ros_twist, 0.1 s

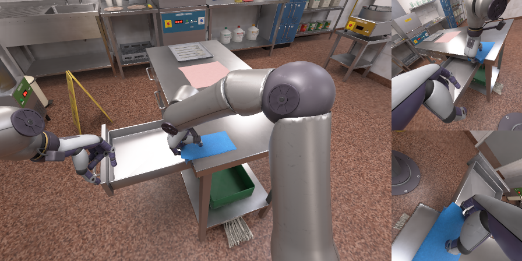R 503 -171 906, 13 -56 -82, 26 81 -52, 32, tips 16 14 137, 26 89 139, 6 37 99, -11 31 88. L 420 110 1007, -19 -16 -97, -82 57 7, 24, tips 16 -20 137, 25 -83 138, 5 -36 98, -11 -31 88. Camera 48 -28 1449, 68 -24 -69, -34 -94 0

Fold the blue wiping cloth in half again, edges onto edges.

right_twist: {linear: {x: 0.007, y: 0.065, z: 0.028}, angular: {x: 0.22, y: -0.06, z: 0.01}}
right_gripper: {position: 0.027}
right_thumb: {thumb_x: 0.000, thumb_y: -0.058, thumb_z: 0.000}
right_index: {index_x: 0.007, index_y: 0.062, index_z: 0.000}
right_middle: {middle_x: 0.000, middle_y: 0.000, middle_z: -0.010}
right_ring: {ring_x: 0.000, ring_y: 0.001, ring_z: -0.010}
left_twist: {linear: {x: 0.000, y: 0.000, z: 0.000}, angular: {x: 0.00, y: 0.00, z: 0.00}}
left_gripper: {position: 0.023}
left_thumb: {thumb_x: 0.000, thumb_y: 0.000, thumb_z: 0.000}
left_index: {index_x: 0.000, index_y: 0.000, index_z: 0.000}
left_middle: {middle_x: 0.000, middle_y: 0.000, middle_z: 0.000}
left_ring: {ring_x: 0.000, ring_y: 0.000, ring_z: 0.000}
